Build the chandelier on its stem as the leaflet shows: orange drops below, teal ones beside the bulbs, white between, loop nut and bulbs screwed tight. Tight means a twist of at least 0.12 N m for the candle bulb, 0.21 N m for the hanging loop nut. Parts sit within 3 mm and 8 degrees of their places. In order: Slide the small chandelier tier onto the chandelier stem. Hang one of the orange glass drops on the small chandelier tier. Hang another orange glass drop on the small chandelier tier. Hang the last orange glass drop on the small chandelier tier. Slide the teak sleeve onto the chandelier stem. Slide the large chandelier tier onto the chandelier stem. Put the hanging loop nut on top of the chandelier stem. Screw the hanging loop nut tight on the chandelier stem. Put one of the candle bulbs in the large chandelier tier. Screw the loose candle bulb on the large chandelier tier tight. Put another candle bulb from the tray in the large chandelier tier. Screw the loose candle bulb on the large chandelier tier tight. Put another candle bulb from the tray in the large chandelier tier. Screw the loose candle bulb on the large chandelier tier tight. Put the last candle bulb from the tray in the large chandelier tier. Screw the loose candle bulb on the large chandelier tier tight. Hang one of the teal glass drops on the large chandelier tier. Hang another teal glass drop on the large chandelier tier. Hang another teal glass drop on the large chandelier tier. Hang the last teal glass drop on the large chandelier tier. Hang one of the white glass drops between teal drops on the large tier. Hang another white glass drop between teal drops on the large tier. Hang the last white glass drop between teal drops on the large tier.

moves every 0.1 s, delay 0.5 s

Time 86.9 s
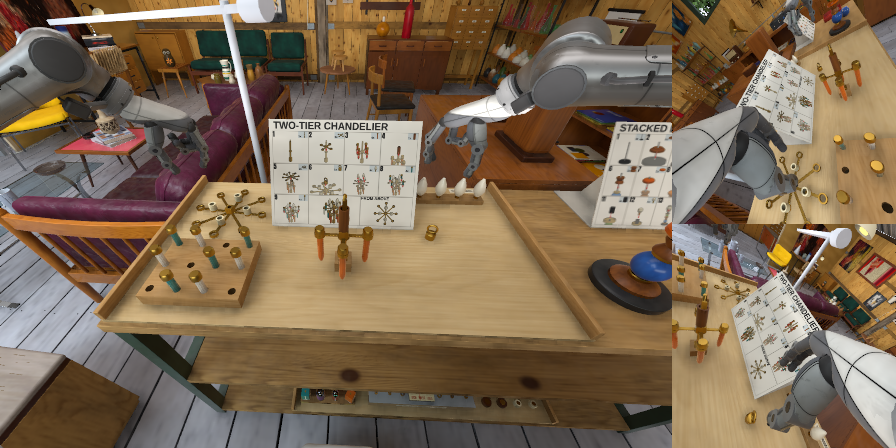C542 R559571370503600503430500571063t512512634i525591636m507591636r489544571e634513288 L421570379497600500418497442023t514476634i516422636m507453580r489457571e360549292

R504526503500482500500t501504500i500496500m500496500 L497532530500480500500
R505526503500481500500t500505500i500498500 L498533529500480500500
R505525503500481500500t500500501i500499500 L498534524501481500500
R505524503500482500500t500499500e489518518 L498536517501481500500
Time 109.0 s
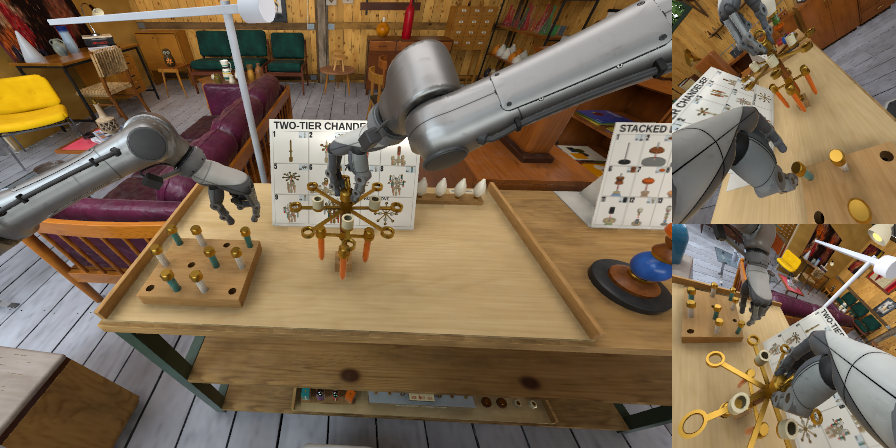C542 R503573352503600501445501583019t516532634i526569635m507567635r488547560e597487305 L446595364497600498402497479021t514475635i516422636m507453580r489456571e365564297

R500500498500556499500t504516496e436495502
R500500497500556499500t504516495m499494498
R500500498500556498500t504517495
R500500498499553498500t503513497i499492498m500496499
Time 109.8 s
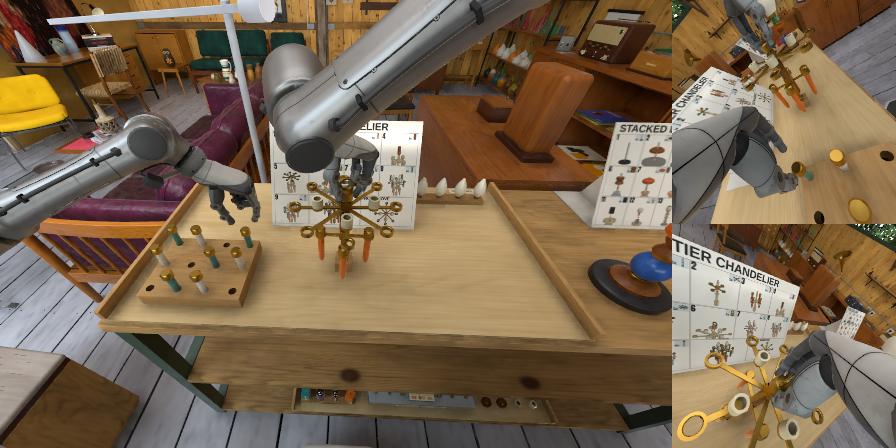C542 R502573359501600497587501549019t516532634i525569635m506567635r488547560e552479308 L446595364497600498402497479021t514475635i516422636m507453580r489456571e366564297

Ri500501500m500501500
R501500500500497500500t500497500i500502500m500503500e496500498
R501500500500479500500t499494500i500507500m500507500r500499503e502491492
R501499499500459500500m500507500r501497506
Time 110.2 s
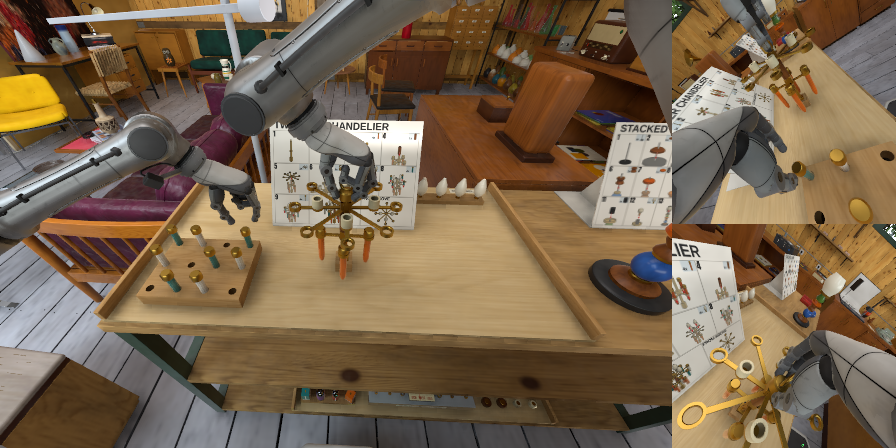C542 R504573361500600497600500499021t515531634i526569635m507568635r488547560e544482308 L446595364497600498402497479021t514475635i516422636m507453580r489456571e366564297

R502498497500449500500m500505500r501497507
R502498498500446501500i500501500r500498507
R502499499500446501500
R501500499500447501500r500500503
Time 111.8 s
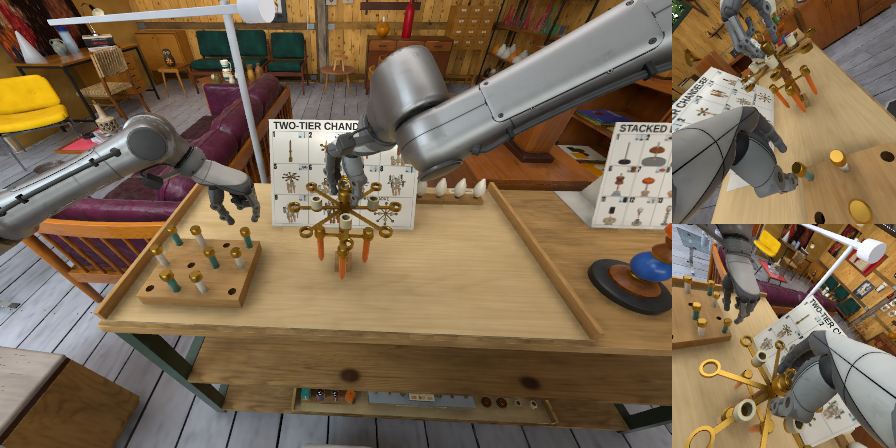C542 R502574351505600502440501580037t514524634i526578636m507577635r489543571e596486304 L446595364497600498402497479021t514475635i516422636m507453580r489456571e365565297

R503500499499452500500
R500498498499448500500
R499499498499447500500
R500500499499447499500e455527527
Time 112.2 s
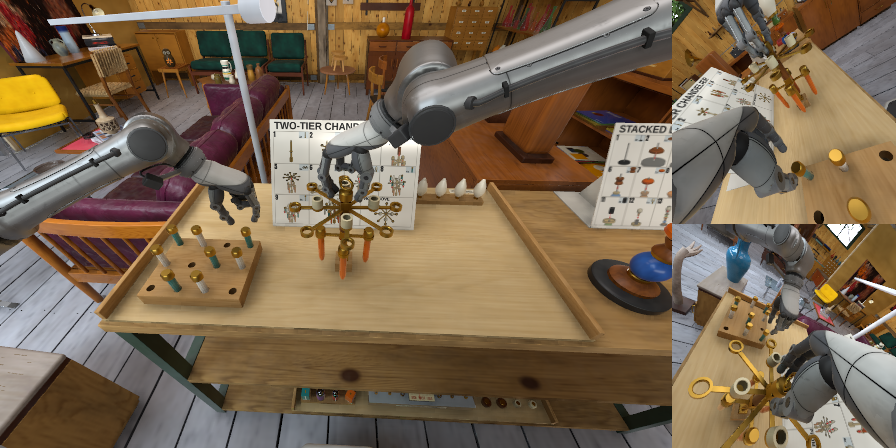C542 R505574351502600504404501530037t514524634i526578636m507577635r489543571e605502311 L446595365498600498402497479021t514475635i516422636m507453580r489456571e366565297

R501500499499447499500
R501499499499447498500t500503500i500496500m500498501e445512519
R501500500500447498500t501506500i500492499m500494500
R501499500500455498500t501509500i500490500m500491500
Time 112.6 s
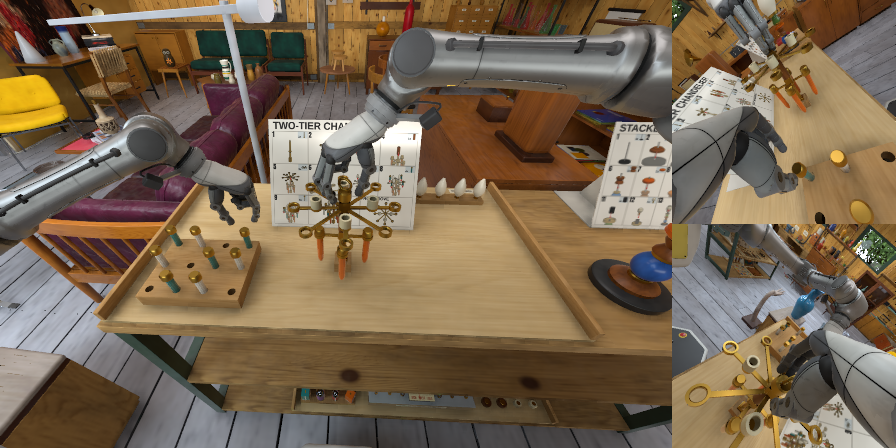C542 R509574352499600505405500468037t514524634i526578636m507577635r489543571e601518320 L446595364497600498402497479021t514475635i516422636m507453580r489456571e365565297

R502499499500476498500t502510500i500489500m500490500e473501505
Rt501506500i500495500m500495500
R503499499501499498500t500502499i499497499m500499499
Rt501509497i499495498m500497498r500500499
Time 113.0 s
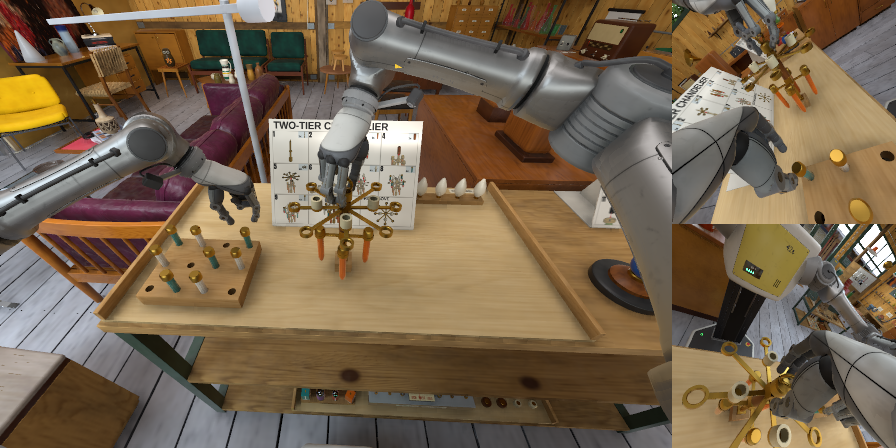C542 R511573356495600501465499406034t514525634i526576636m507576636r489543571e578528330 L446595364497600498402497479021t514475635i516422636m507453580r489456571e365564296

Rt501515495i499492497m499494497r500500497
R501499499500509500500t502518495i499490497m499492497
R502499499500529500500t501517495i498490497r500500497
R503499499500547500500t501517495r500500497e539496492
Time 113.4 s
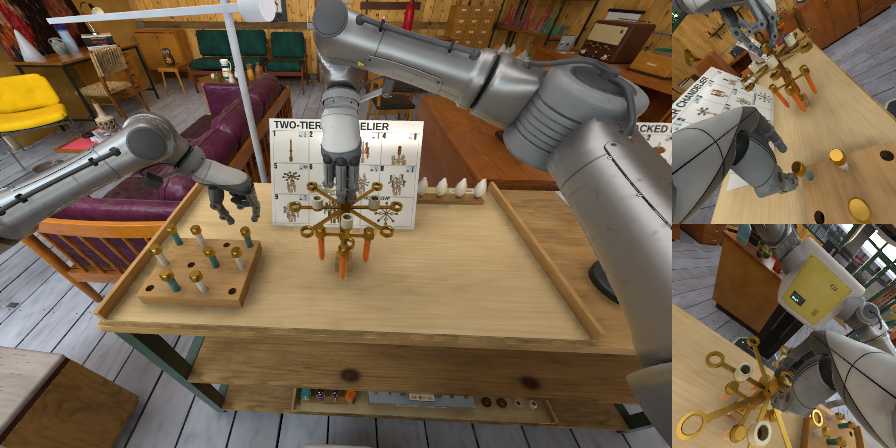C542 R511573358495600500495499400021t515530635i526568636m507568636r489543571e573528331 L446595364497600498402497479021t514475635i516422636m507453580r489456571e366564297

R503499498500554500500t501517495i498489497r500500497
R502499498501555501500t501517495r500500497e550489482
R501499499501555501500t501517495r500501497
R501499499501555501500t501517495r500501497e542476474
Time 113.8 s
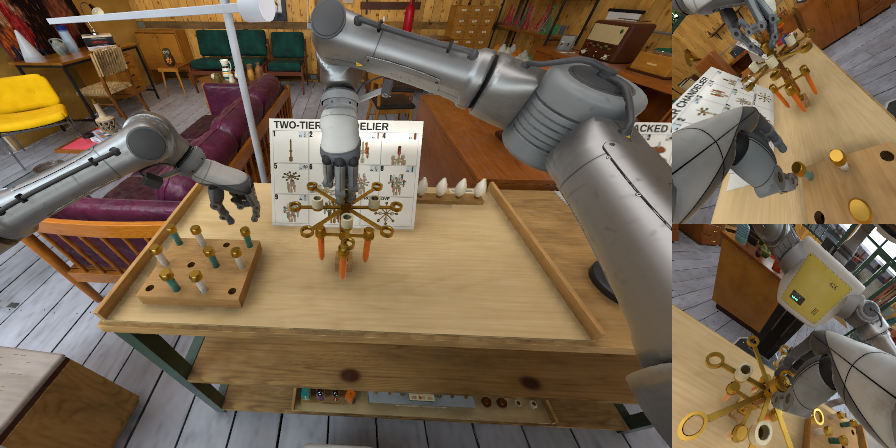C542 R511573357497600500485500401019t515532634i527568636m506567635r489543568e577528331 L446595364498600498402497479021t514475635i516422636m507453580r489456571e366564297

R502500499501555502500t501517495
R502500498501552502500t501517495r500501498e523460471
R501499498501546502500t501517495
R501499498501541501500t501517495r500501499e495453476
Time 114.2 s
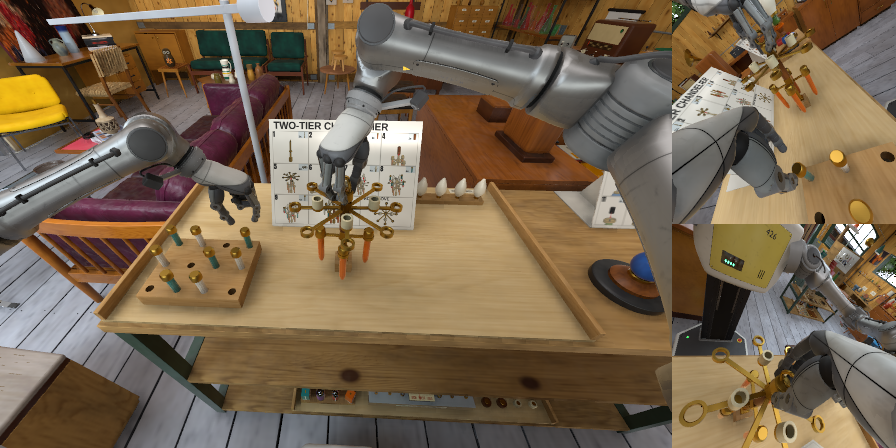C542 R510573353499600503420501440019t515532634i527568636m506567635r489544564e596522324 L446595364498600498402497479021t514475635i516422636m507453580r489456571e365564297

R501500498501539501500t501517495r500501499
R501500497501538501500t501517495e488471487
R501499497501538501500t501517495
R501500498501543500500t501517495e484491503
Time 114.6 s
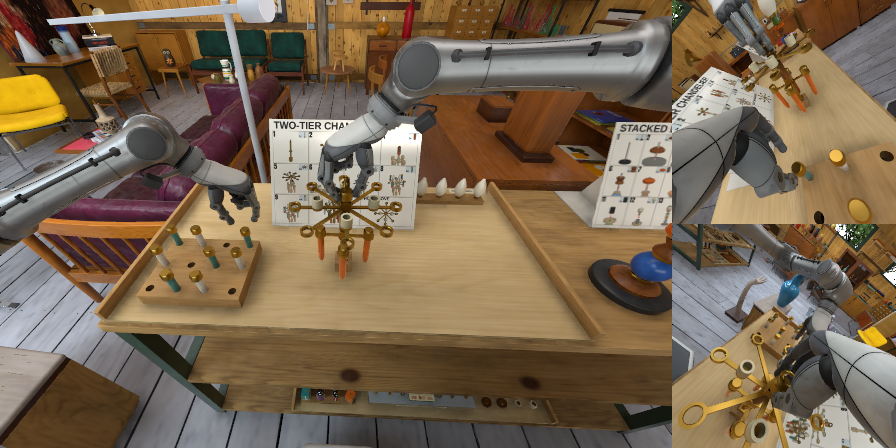C542 R506574351502600503401501514019t515532634i527568636m506567635r489545561e606505312 L446595364498600498402497479021t514475635i516422636m507453580r489456571e365565297

R501500498501550500500t501517495
R500499498501554500500t501517495e459484509
R499499499501555500500t501517495
R499499499501555499500t501517495m501494498e440481506
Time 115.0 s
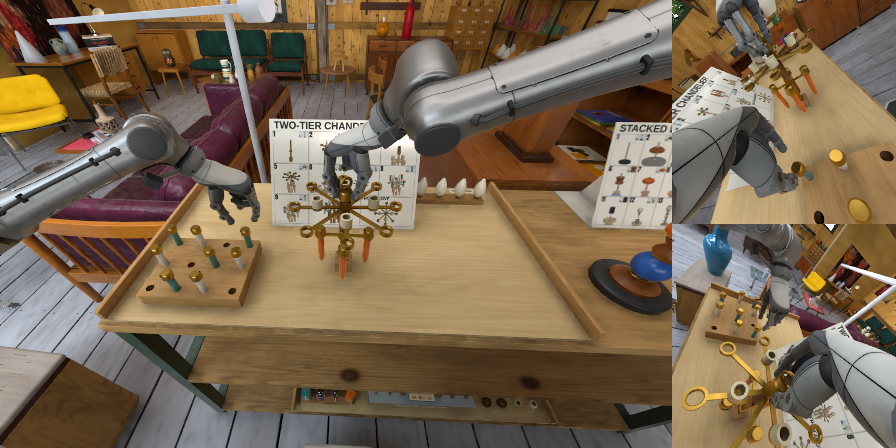C542 R504574352503600502425501566019t515532634i527568636m506567635r489546560e602492306 L446595364498600498402497479021t514475635i516422636m507453580r489456571e366564297

R500499498501554499500t501517495
R501499499500554499500t501517495e438489503
R501499499500555499500t501517495
R500499499500555498500t501517495
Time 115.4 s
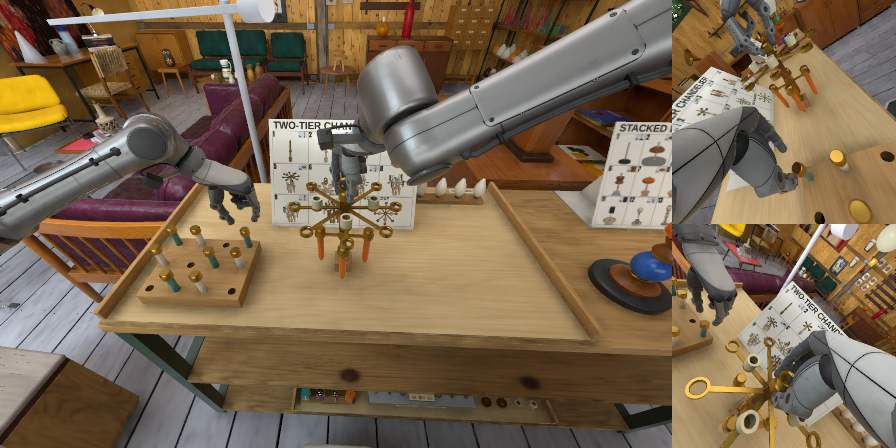C542 R501574354503600500479500598019t515532634i527568636m506567635r489546560e592488308 L446595364497600498402497479021t514475635i516422636m507453580r489456571e365565297

R500499499500554498500t501516496i497490497
R500499498500545499500t500507498i499496499m500497499
R501499498500532499500t500499500i501500500m500501500e471506501
R501499498500518499500i500501500
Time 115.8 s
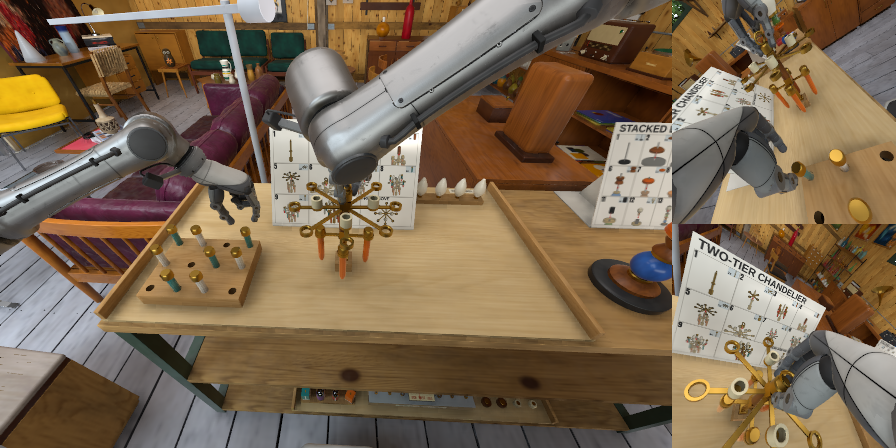C542 R501574359502600498564501577019t515531634i527567636m507567635r489546560e563481310 L446595364497600498402497479021t514475635i516422636m507453580r489456571e366565297

Rm500501500e488502499
Rt500500499i499501500m500501500
R501499499500499500500t500499500i500502500m500502500
R502500499500484500500t499495500i500506500m500506500r500499502e503494495
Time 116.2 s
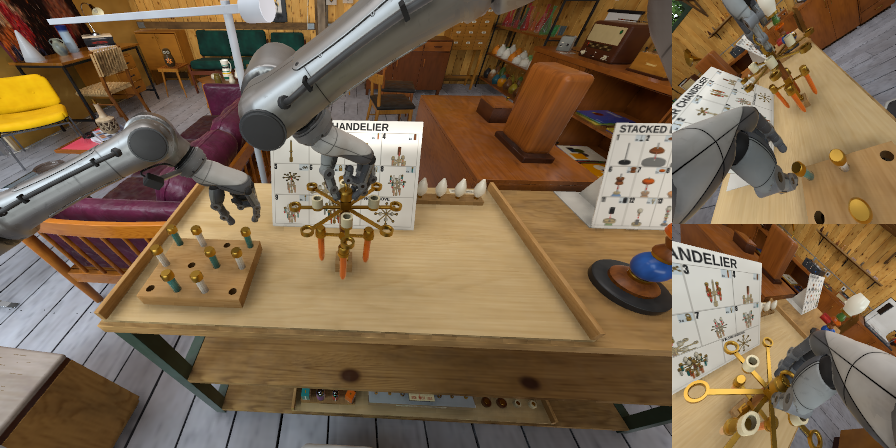C542 R503574361500600497599500516020t515531634i527568636m507567635r489546560e548483310 L446595364497600498402497479021t514475635i516422636m507453580r489456571e366565297

R502500499500462500500t499493500i500508499m500510499r500499505
R502499498500448500500t499495500i499506499m500507500r500499506e533488493
R502498498500444500500t500499500r500499506e547495500
R501499498500444501500r500499505
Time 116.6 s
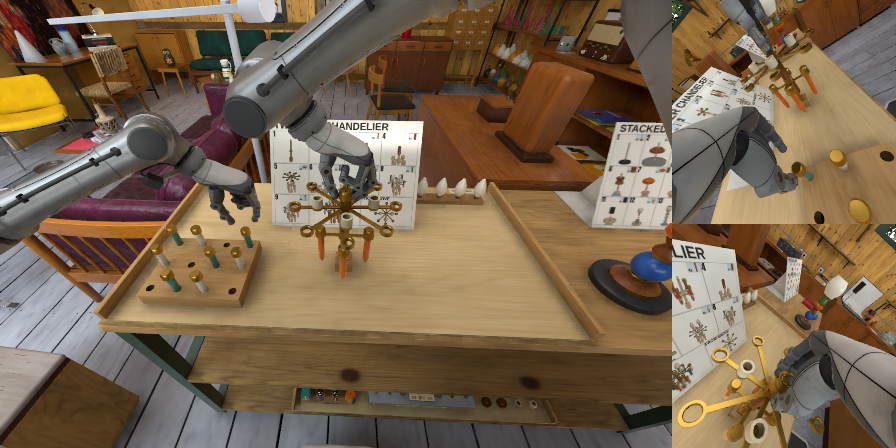C542 R504573361501600497600499506024t515529634i527570636m507569635r489546560e546483310 L446595364497600498402497479021t514475635i516422636m507453580r489456571e366564297

R501500499500445501500m500499500r500499504
R501500498500444501500r500499503
R501499498500444501500e564520499
R502499498500444502500
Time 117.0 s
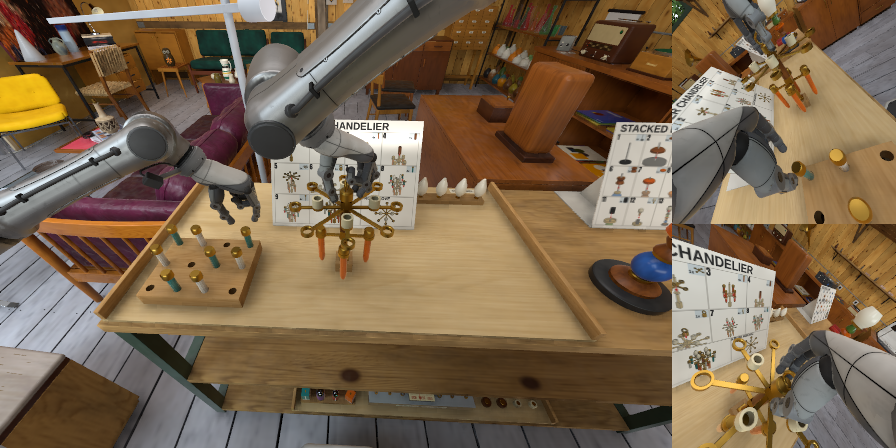C542 R502574360503600497581499559038t514523634i526577635m507578635r489545566e558478307 L446595364498600498402497479021t514475635i516422636m507453580r489456571e366564297

R502500498499445502500e552522495
R502499499500450501500
R501499500500456501500
R501499500499460501500
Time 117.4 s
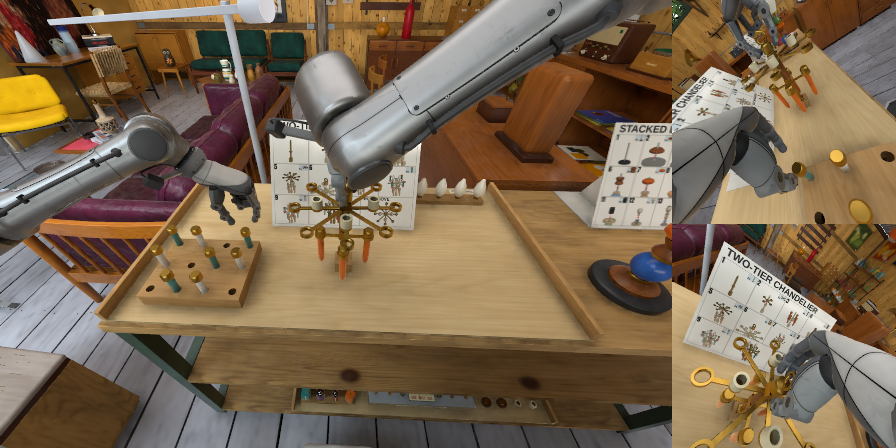C542 R500574356505600499522500598037t514524634i526578635m507578635r489544570e577481308 L446595364498600498402497479021t514475635i516422636m507453580r489456571e366565297

R501499500499463502500
R501498500500465502500e515530514
R501499499500466501500e521554525
R502500499499460500500e516571532
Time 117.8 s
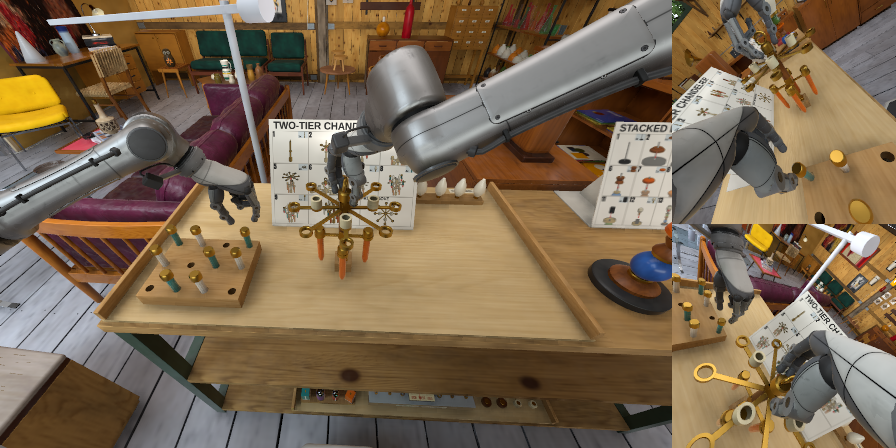C542 R502574352505600503439501579037t514524634i526578635m507578635r489543571e599489305 L446595364497600498402497479021t514475635i516422636m507453580r489456571e365564297

R501500499499452500500
R500499498499446500500
R499498498499444500500
R500499498498444500500t501504500i500497500m500496500e455530529
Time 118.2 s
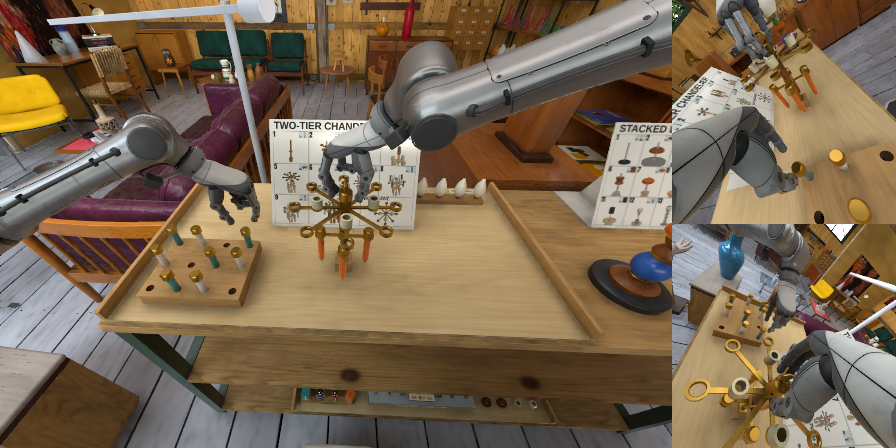C542 R505574351502600504409501542037t514524634i526578635m507578635r489543571e602494307 L446595364498600498402497479021t514475635i516422636m507453580r489456571e366565297

R500500498498444499500t501507500i500493500m500493500
R500500498499458499500t502510500i500491500m500490500
R501500499499481499500t502510500i500490500m500490500
Rt500498500i500496500m500495500
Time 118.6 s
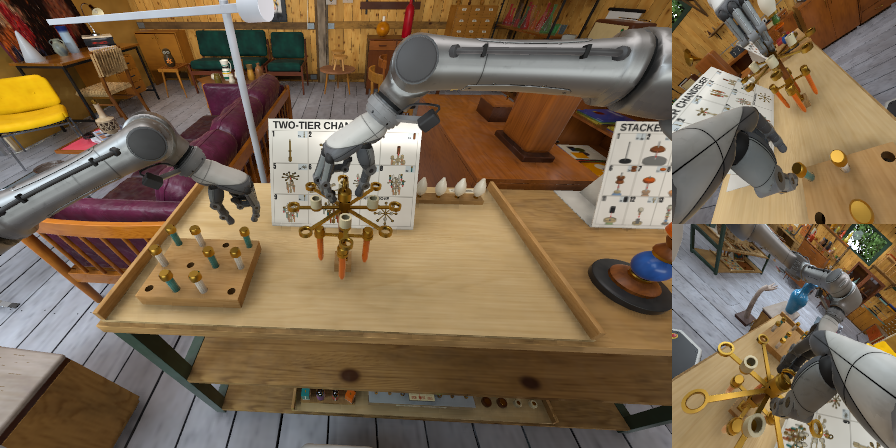C542 R509574352499600505406501465037t514524634i526578635m507578635r489543571e599522322 L446595364497600498402497479021t514475635i516422636m507453580r489456571e365564297

Rt500503499i499499500m499498499
Rt501511497i499498499m499496498r500501498
Rt502519495i499495498m499494497r500500497
Rt502518495i499493498m500493497r500500497
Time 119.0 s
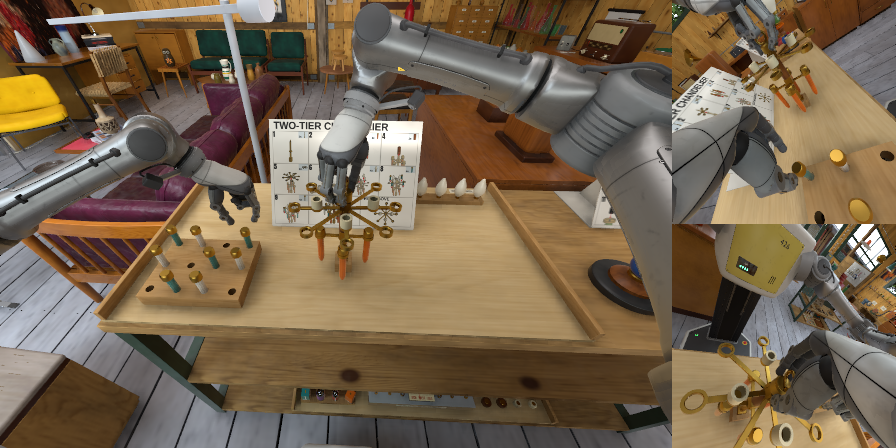C542 R511574355495600502449499414023t515531634i526570635m507569636r489543571e585529329 L446595364498600498402497479021t514475635i516422636m507453580r489456571e366564296

R501500499t501517495i499491497m500491496r500500497
Rt501517495r500500497
Rt501517495r500500497
R501499499t501517495r500501497
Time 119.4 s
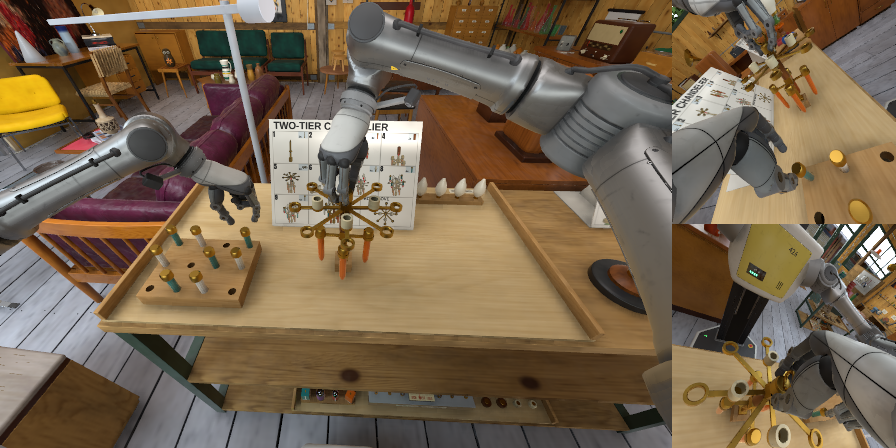C542 R511574355496600501450499414022t515531634i526569636m507568636r489543571e584529329 L446595364497600498402497479021t514475635i516422636m507453580r489456571e365564297

Rt501517495r500501497
R501499499500505500500t501517495r500501497
R501499499501524499500t501517495r500501497e519493493
R502499499501543500500t501517495m500492497
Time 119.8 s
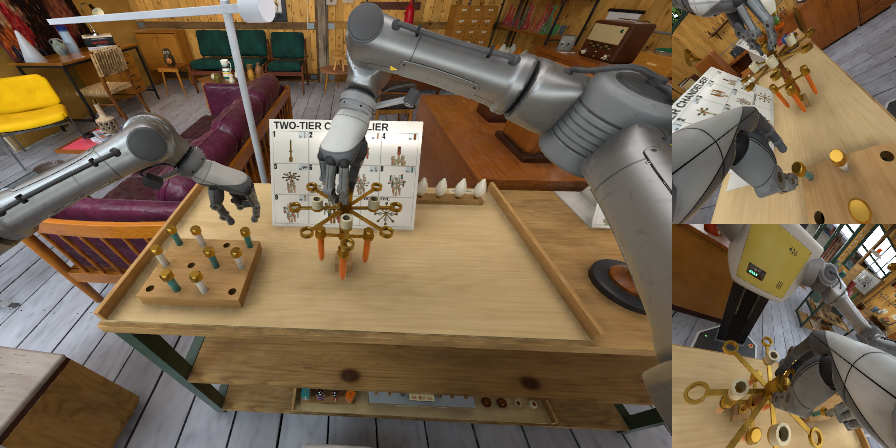C542 R511574355496600501450499414019t516532634i526569635m507568635r489544566e584529329 L446595364497600498402497479021t514475635i516422636m507453580r489456571e365564297

R503499498501551501500t501517495r500501499e544483479
R502499498500553501500t501517495r500501499
R501499499500553501500t501517495e532469473
R501499499501552501500t501517495
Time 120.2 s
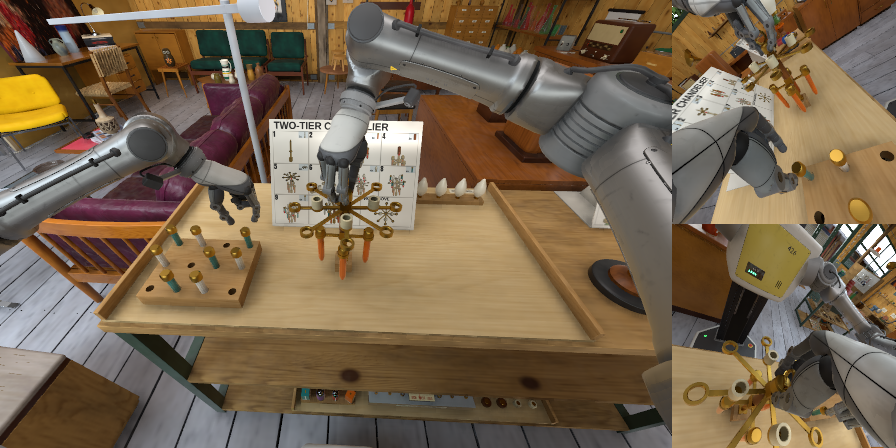C542 R511574355497600501447499415019t516532634i526568635m507568635r489545563e585529329 L446595364498600498402497479021t514475635i516422636m507453580r489456571e366564297

R501499499501547501500t501517495e510455473
R501499498501543502500t501517495
R501499498501541501500t501517495
R501500497501540501500t501517495e496486494
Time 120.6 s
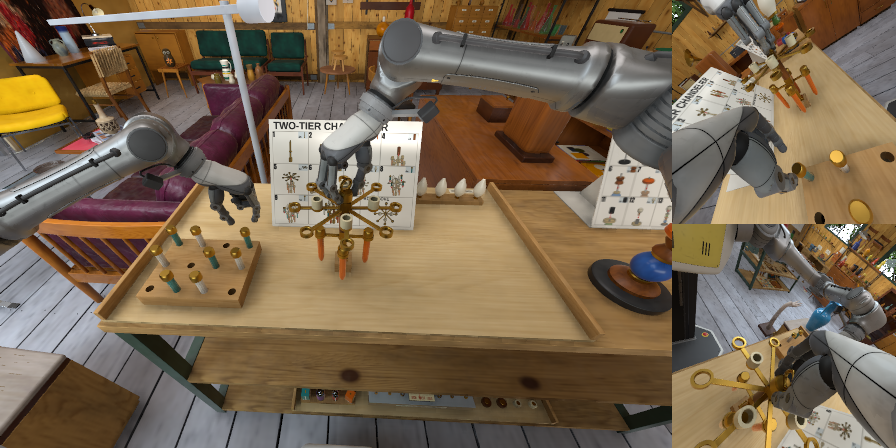C542 R508574352501600503402501478019t516532634i526568635m507567635r489546560e604517318 L446595364498600498402497479021t514475635i516422636m507453580r489456571e365565297

R501500498502541501500t501517495
R501499499501545500500t501517495
R500499499501550500500t501517495
R499499499501553500500t501517495e459485512
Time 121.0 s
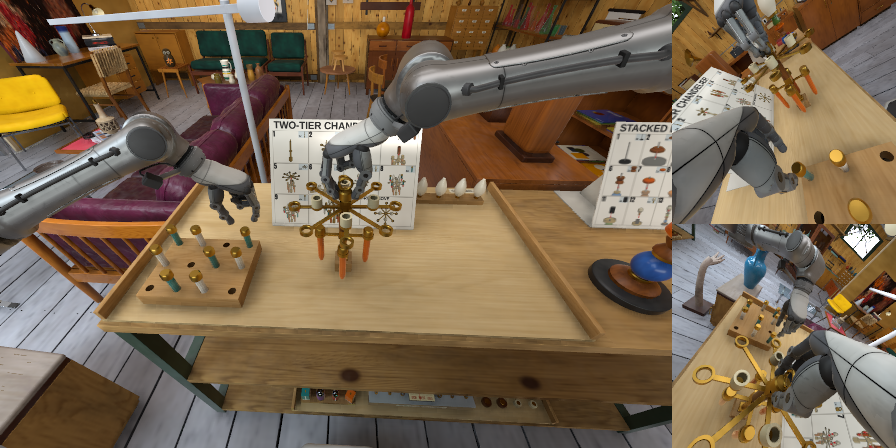C542 R505574352503600503408501538019t516532634i526568635m507567635r489546560e606502310 L446595364498600498402497479021t514475635i516422636m507453580r489456571e365564297

R499499499501553500500t501517495
R500499499501553499500t501517495e443482509
R500499499501553498500t501517495
R500500499500553498500t501517495e441489505
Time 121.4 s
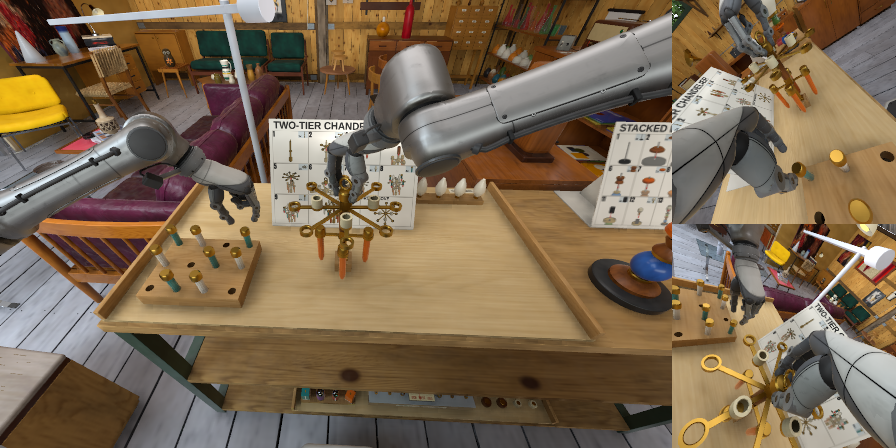C542 R502574352503600501447501585019t516532634i526568635m507567635r489546560e602497309 L446595364497600498402497479021t514475635i516422636m507453580r489456571e365564297

R501500499500552499500t500514496i498493498m500494498
R501499499500541499500t500505499i499497500m500498500
R501499499500528498500t500499500i500501500m500501500
R501500498500515499500
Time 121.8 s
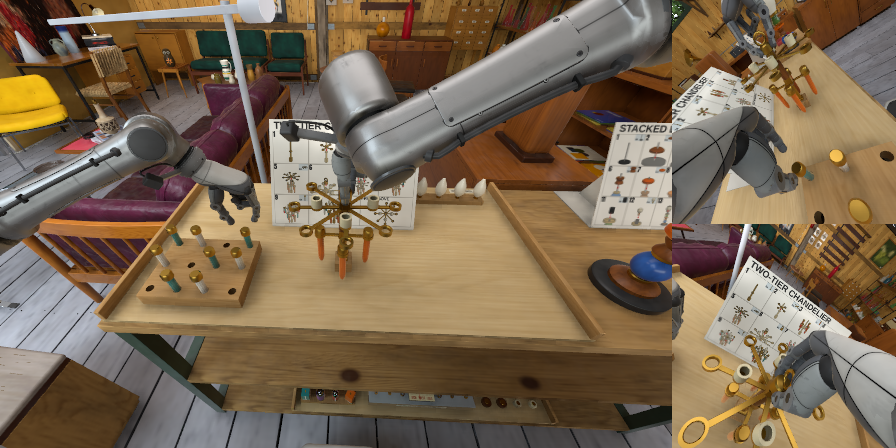C542 R500574357503600499532500595019t516532634i526568635m507567635r489546560e577489314 L446595364497600498402497479021t514475635i516422636m507453580r489456571e365565297

Rm500501500
Rt500500499i500501500m500501500
R501499499500498499500t500498500i500503500m500503500
R501499500500480500500t499494500i500507500m500508500r500499503
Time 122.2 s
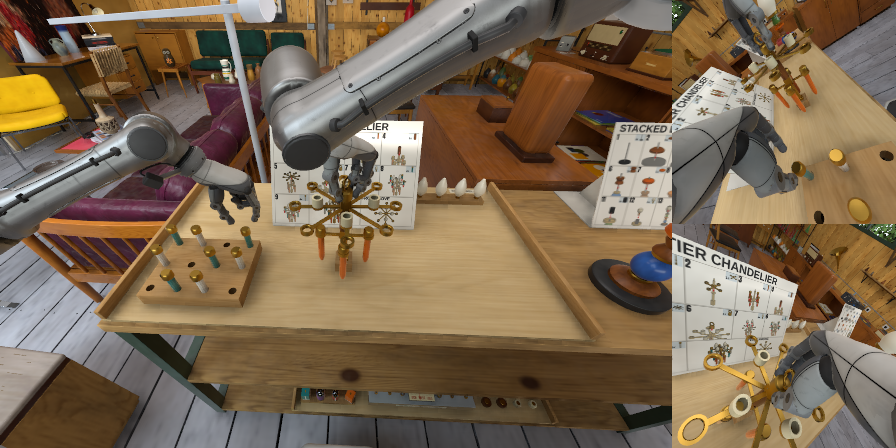C542 R502574360502600497584500555021t515531634i526569635m507568636r489546560e562488315 L446595364497600498402497479021t514475635i516422636m507453580r489456571e366564297

R501499499500459500500t499493500m500508500r500498506e534500498
R502499498500448500500t499496500i499504500m500505500r500498508
R502499498500445501500t500499500r500498507
R501499498500445501500t500501500r500499505e558516496
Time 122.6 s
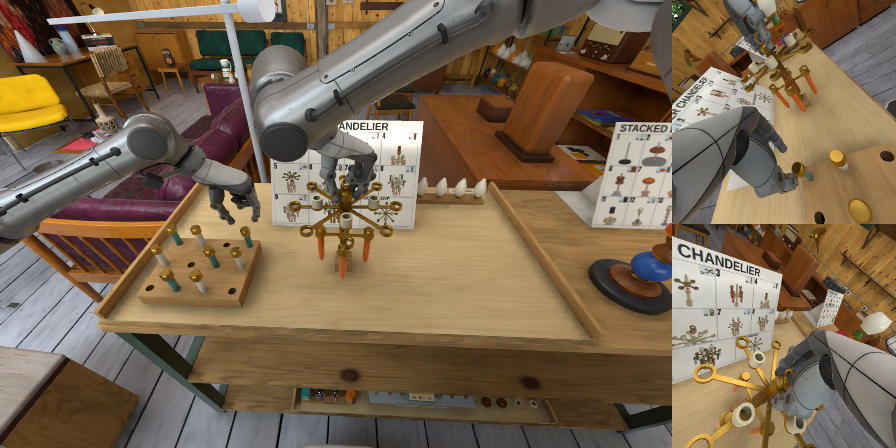C542 R502574360502600497588500548024t515529634i526570635m507569635r489546560e560488315 L446595364497600498402497479021t514475635i516422636m507453580r489456571e366564297

R501499499500445501500
R501499499500445501500e554522492
R502499499500446502500r500500501
R502499498500449502500
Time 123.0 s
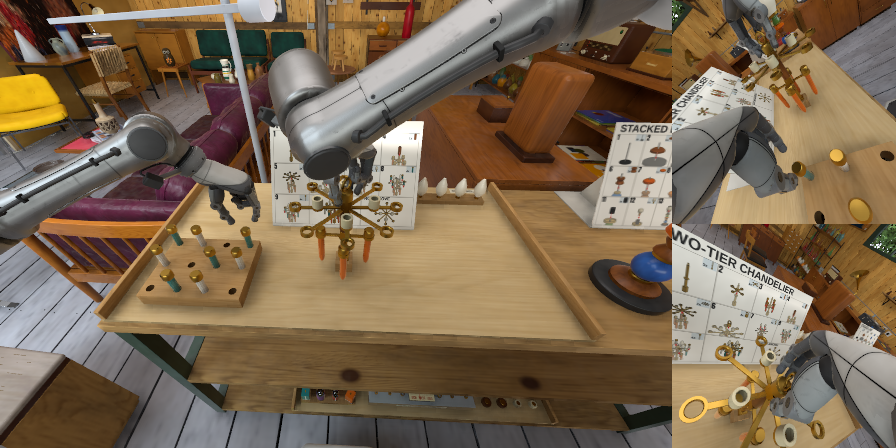C542 R500574357505600498546499589038t514523634i526577635m507577635r489544567e578490314 L446595364498600498402497479021t514475635i516422636m507453580r489456571e366564297

R502499499499454502500e522508492
R501499500499457501500
R500498500500459501500e508515505
R500498500500461502500e511539516
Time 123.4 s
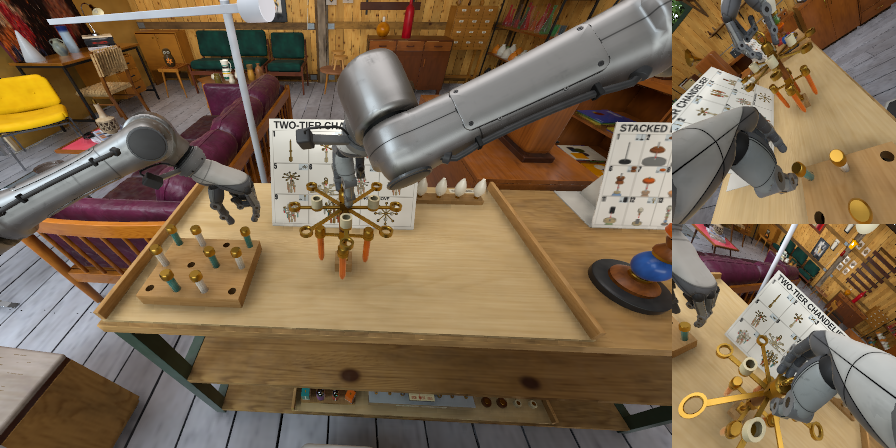C542 R501574353506600501467501594037t514524634i525577635m507577635r489543571e599497311 L446595364498600498402497479021t514475635i516422636m507453580r489456571e365564297

R502499500499457501500e507560526
R502500499499450500500
R501499499499446501500
R499498498499445501500
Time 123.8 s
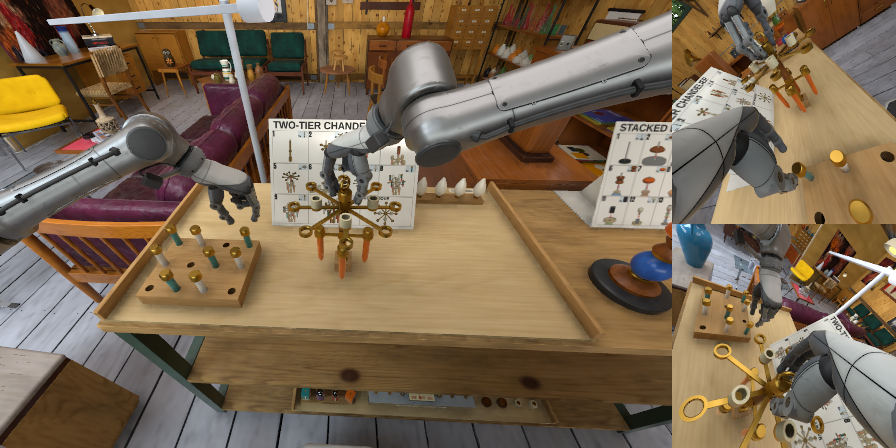C542 R504574351504600503419502559037t514524634i525577635m507577635r489543571e605499309 L446595364497600498402497479021t514475635i516422636m507453580r489456571e365564297

R499498498498445500500t501504500i500497500m500496500
R499499499498445499500t501507500i500494500m500493500e447519524
R500499499499459499500t502510500i500491500m500490500
R500499498499481499500t502511500i500489500m500490500
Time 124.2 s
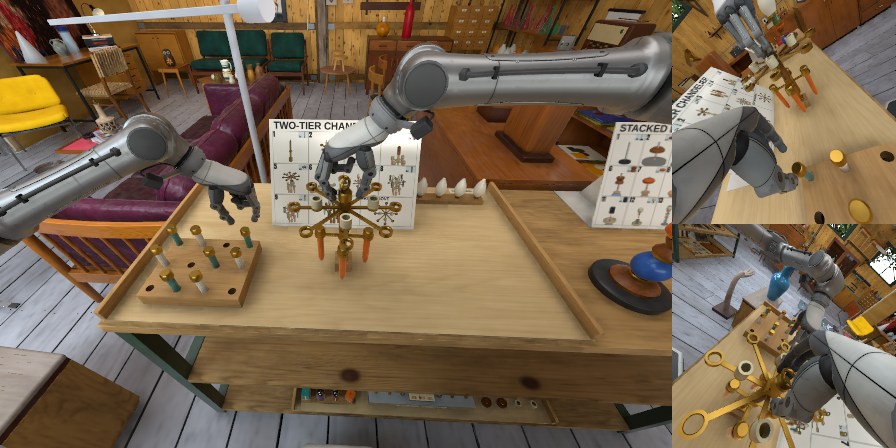C542 R507574352501600505400501498037t514524634i525577635m507577635r489543571e606518317 L446595364497600498402497479021t514475635i516422636m507453580r489456571e365564297

Rt501503500i500501500m500495500
Rt500503499i499499499m500499499
R502500499500500500500t501510496i499496498m500497497r500500497
Rt501511496i499494498m500496497
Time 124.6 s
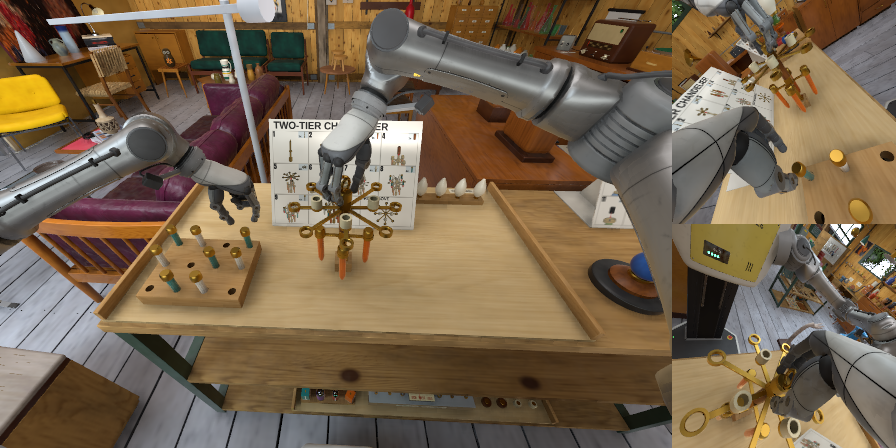C542 R511574354497600503433500426030t515527634i525574635m507574635r489543571e590530328 L446595364497600498402497479021t514475635i516422636m507453580r489456571e365564297

R501499499500513500500t501510497r500500497
R502499499501534500500t500510497m500495498r500500497e529493490
R503499499501548500500t501511497i499494499r500500497
R504499499501552501500t501513497i499493499m499494498r500500497e542481478
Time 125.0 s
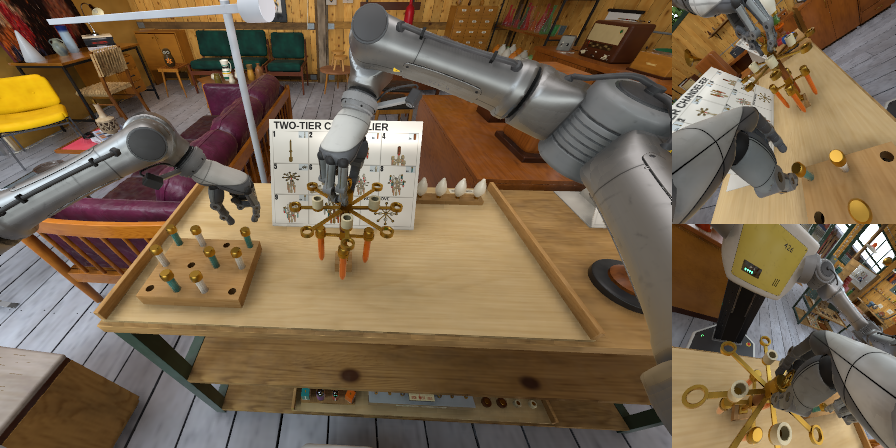C542 R511574355497600502446500416022t515531635i525571635m507569636r489543571e585531330 L446595364497600498402497479021t514475635i516422636m507453580r489456571e365564297

R503499499501552501500t501514496i499492498m499493498r500501497e538476475
R502499499501552501500t501515496r500501497
R501499498501550502500t501514496r500501497e520467476
R501499498501547502500t501515496
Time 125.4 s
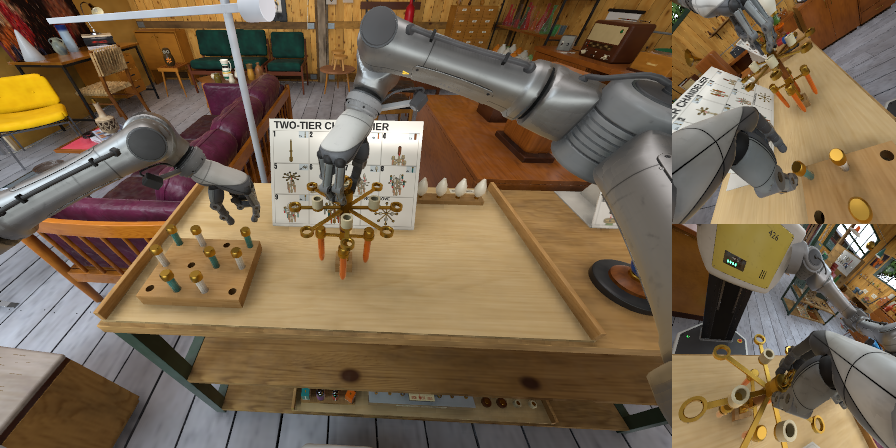C542 R510574354499600503422501437020t516532634i526570635m507568635r489543567e596528325 L446595364498600498402497479021t514475635i516422636m507453580r489456571e366564296

R502499497501545501500t501515496r500501498
R502499497501545501500t501515496
R501499497501547501500t501514495r500502499
R500500497501549501500t500514495
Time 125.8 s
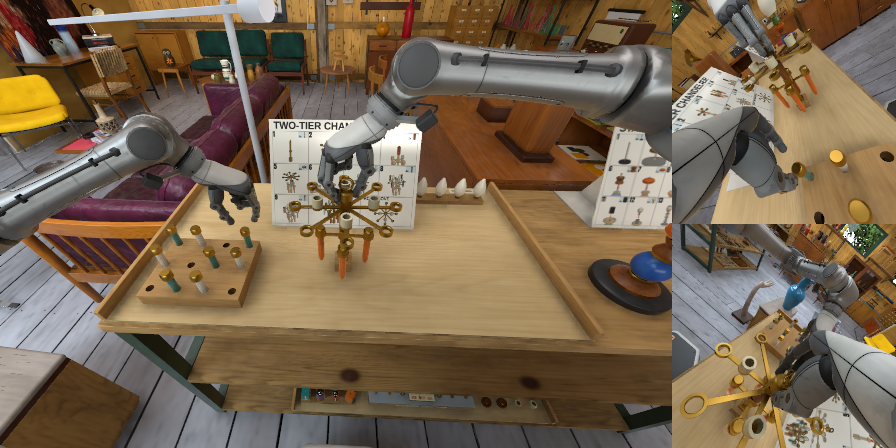C542 R507574352502600504400502509019t516533634i526570635m506568635r489544563e608515315 L446595364498600498402497479021t514475635i516422636m507453580r489456571e365564297

R500500498501551500500t500514495
R500499498501552500500t500514496e459483513
R500499497501552499500t500514496
R501499497501552499500t500514496i498492498
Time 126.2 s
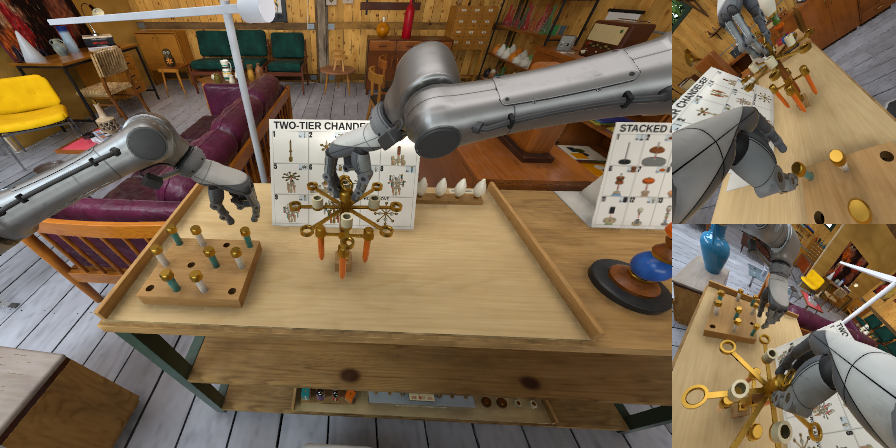C542 R504574352503600502428501570019t516533634i526570635m506568635r489545561e608507312 L446595364498600498402497479021t514475635i516422636m507453580r489456571e365564297

R501499498500552499500t500515496e445484509
R501499499500552498500t500515496
R501499498500549498500t500511497i499494498m500496498
R501499497500537498500t500503499i500498499m500499499
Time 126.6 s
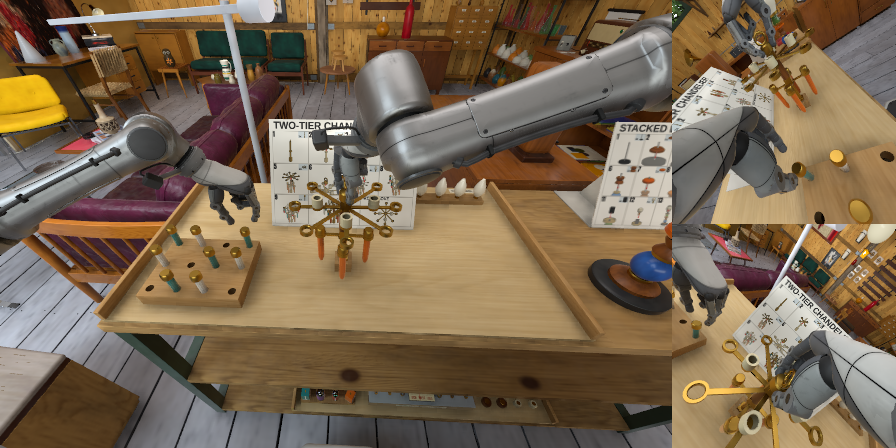C542 R501574354503600500496500600019t516533633i526570635m506567635r489547560e593501317 L446595364497600498402497479021t514475635i516422636m507453580r489456571e365564297

R501499498500525499500t500500499i500501500m500501500e472492499
R501499498500513499500t500499500
Ri500501500m500501500
Ri500501500m500502500
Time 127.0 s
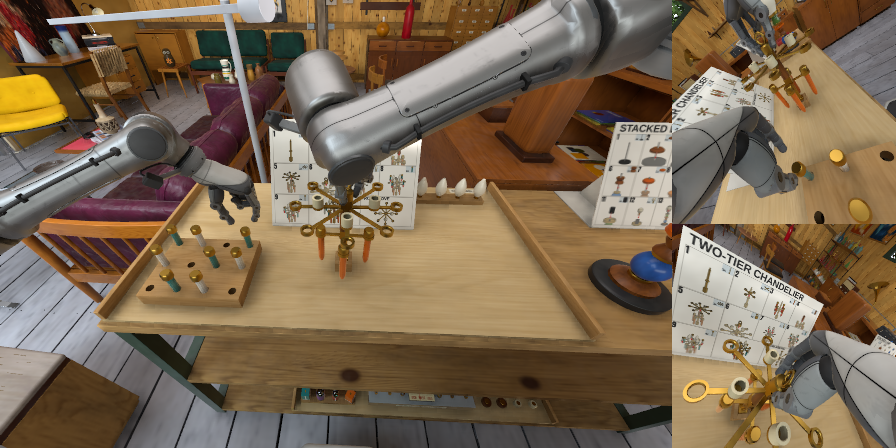C542 R501574358502600498559501581019t516533634i526570635m506567635r489547560e576496319 L446595364497600498402497479021t514475635i516422636m507453580r489456571e366564297

R502499499500494500500t500498500i500504500m500504500e501497498
R501499500500475500500t499494499i500506500m500509500r500498503e516495495
R501499499500456500500t499493500r500497507
R502499499500447501500t499496500r500497507e552515500
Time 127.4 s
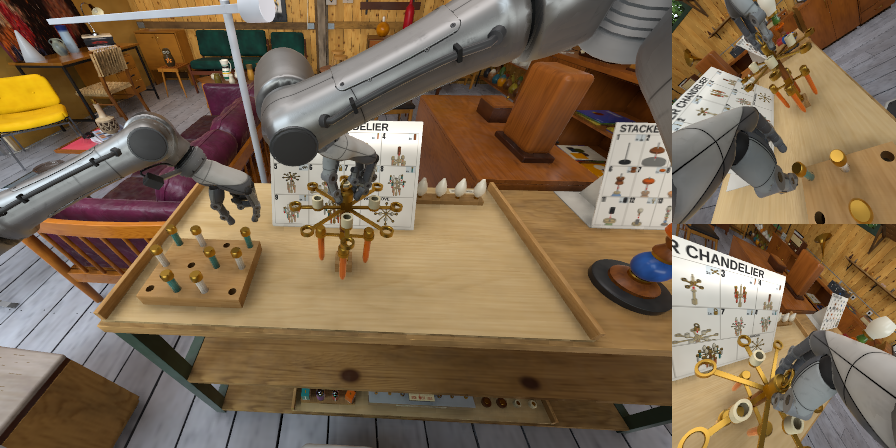C542 R502574359502600497586500551023t515530634i526571635m506568635r489547560e565494319 L446595364497600498402497479021t514475635i516422636m507453580r489456571e366565297

R501499499500445501500r500499506
R501500500500445501500r500500504
R500500499500445501500r500500503e556523491
R501499499500444502500
